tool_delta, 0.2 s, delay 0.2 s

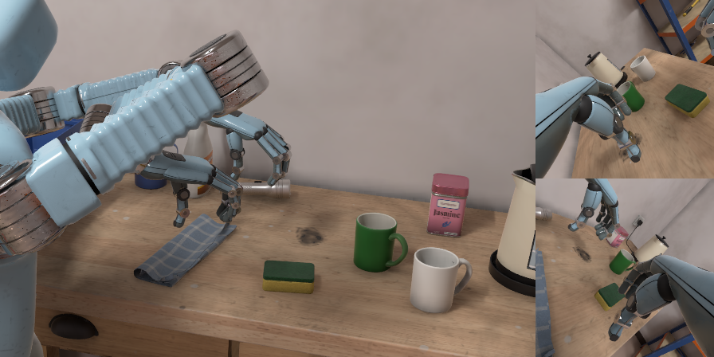R -91 605 1280, 5 100 2, 93 -6 37, 62, tips 16 50 128, 24 128 128, 7 128 127, -11 129 123, -28 132 106. L -1 605 1472, 5 100 -1, -96 5 28, 62, tips 16 -50 128, 25 -128 127, 7 -128 128, -11 -129 122, -28 -132 106. Camera 1643, 2 38 92, 100 -5 0

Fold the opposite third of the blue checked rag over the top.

done
